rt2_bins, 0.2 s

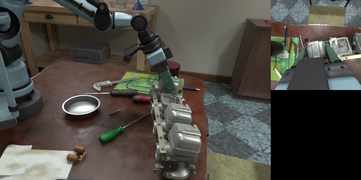R 441 -286 131, 41 -26 -87, -53 -85 0, 65. Camera 26 -741 424, 47 74 -48, 85 -52 3

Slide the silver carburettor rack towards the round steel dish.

0 119 135 128 128 128 139 107
